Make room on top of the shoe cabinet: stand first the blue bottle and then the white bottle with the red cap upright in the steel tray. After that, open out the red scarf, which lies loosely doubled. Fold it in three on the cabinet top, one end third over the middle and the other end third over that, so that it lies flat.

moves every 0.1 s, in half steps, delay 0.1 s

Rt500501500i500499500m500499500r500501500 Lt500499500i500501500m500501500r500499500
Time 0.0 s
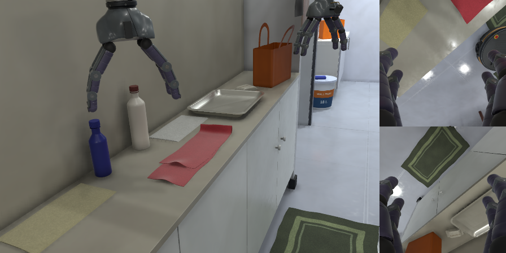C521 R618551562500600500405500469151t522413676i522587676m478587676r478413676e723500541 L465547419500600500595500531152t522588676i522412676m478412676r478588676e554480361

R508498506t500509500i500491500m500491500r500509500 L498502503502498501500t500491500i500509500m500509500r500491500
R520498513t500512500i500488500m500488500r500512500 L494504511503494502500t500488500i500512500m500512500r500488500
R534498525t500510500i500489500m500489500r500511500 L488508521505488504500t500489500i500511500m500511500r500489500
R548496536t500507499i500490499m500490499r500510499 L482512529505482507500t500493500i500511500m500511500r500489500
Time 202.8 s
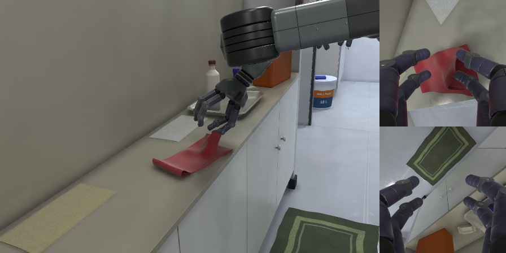C521 R636550575500600500405500469079t522451676i522549676m478549676r478451676e737501540 L507599507433574489569567527044t522532676i522469676m478468676r478532676e527521415

L504512498
L504512498
L504510498
L503510500
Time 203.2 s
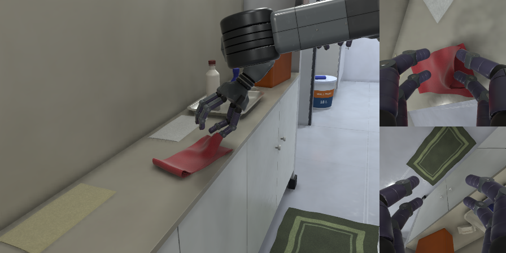C521 R636550575500600500405500469079t522451676i522549676m478549676r478451676e737501540 L508602507433574489569567527044t522532676i522469676m478468676r478532676e527521416

L502510501
L503510502
L505510504
L503508505
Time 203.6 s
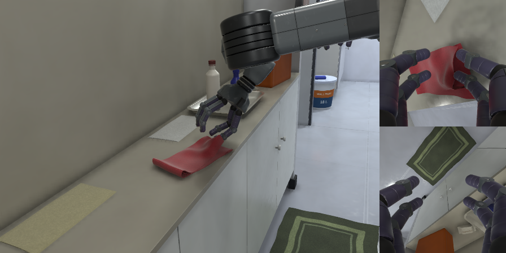C521 R636550575500600500405500469079t522451676i522549676m478549676r478451676e737501540 L508604507433574489569567527044t522532676i522469676m478468676r478532676e527522417

L502506504
L502504501
hold
hold
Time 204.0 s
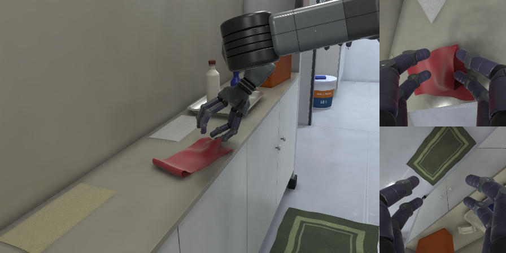C521 R636550575500600500405500469079t522451676i522549676m478549676r478451676e737501540 L509606508433574489569567527044t522532676i522469676m478468676r478532676e527523418

L498494499
L497490498
L495488496
L495488496
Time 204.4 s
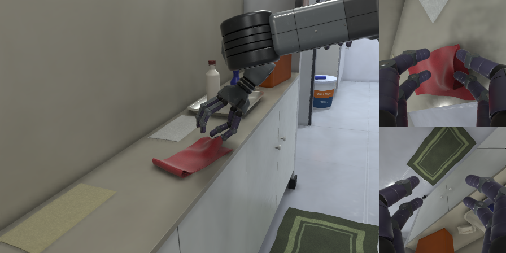C521 R636550575500600500405500469079t522451676i522549676m478549676r478451676e737501540 L508605507433574489569567527044t522532676i522469676m478468676r478532676e527523417

L497490495
L498492493
L501494493
L503496492
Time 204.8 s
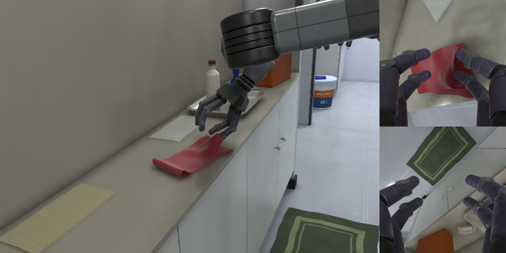C521 R636550575500600500405500469079t522451676i522549676m478549676r478451676e737501540 L507603506433574489569567527044t522532676i522469676m478468676r478532676e527521415

L505498491
L506498492
hold
L501500498
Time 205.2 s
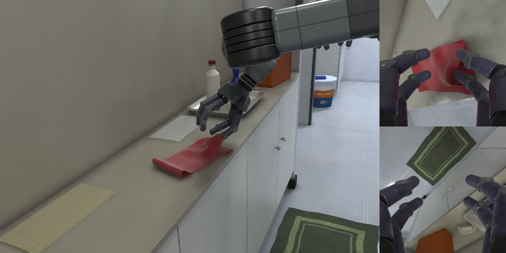C521 R636550575500600500405500469079t522451676i522549676m478549676r478451676e737501540 L508603505433574489569567527044t522532676i522469676m478468676r478532676e527521414

hold
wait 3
L501494498
L500488497
L500484497
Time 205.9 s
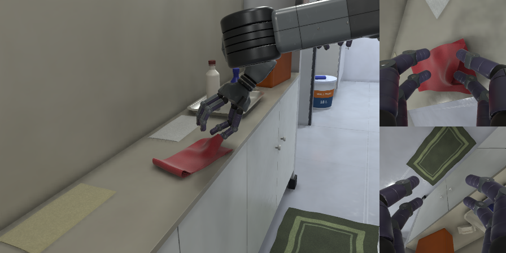C521 R636550575500600500405500469079t522451676i522549676m478549676r478451676e737501540 L508602504433574489569567527044t522532676i522469676m478468676r478532676e527521414

L500486497
L501486498
L501486498
L502486497
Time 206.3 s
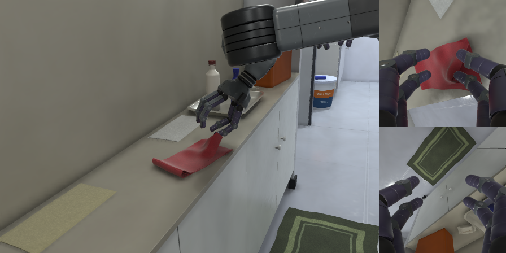C521 R636550575500600500405500469079t522451676i522549676m478549676r478451676e737501540 L508599504433574489569567527044t522532676i522469676m478468676r478532676e527520413

L504488495
L504490495
L504490495
L505490494
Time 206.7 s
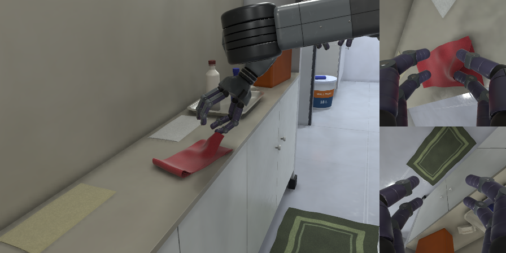C521 R636550575500600500405500469079t522451676i522549676m478549676r478451676e737501540 L509597503433574489569567527044t522532676i522469676m478468676r478532676e527519411

L506492492
L508492493
L507494495
L502496497
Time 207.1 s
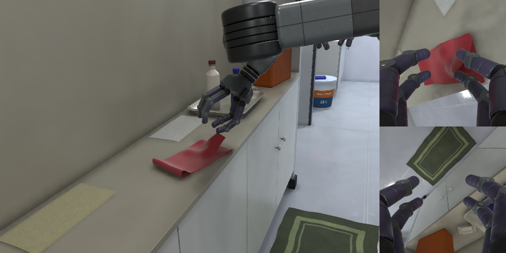C521 R636550575500600500405500469079t522451676i522549676m478549676r478451676e737501540 L510595502433574489569567527044t522532676i522469676m478468676r478532676e527518410

hold
hold
L504504501502496501500
L506506502504492501500
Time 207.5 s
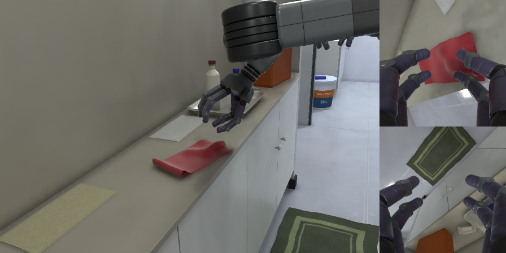C521 R636550575500600500405500469079t522451676i522549676m478549676r478451676e737501540 L510594501433574489569567527044t522532676i522469676m478468676r478532676e527518410

L509510505506486502500
L512514504508478503500
L513518506509474505500
L515520507511472506500
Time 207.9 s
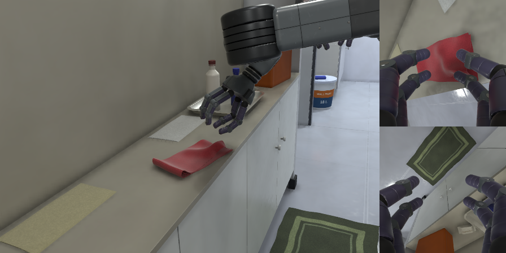C521 R636550575500600500405500469079t522451676i522549676m478549676r478451676e737501540 L512596502433573485564566538044t522532676i522469676m478468676r478532676e527520413

L513518506509474505500
L510516503508478503500
L506518502505484504500
L504520501503492502500
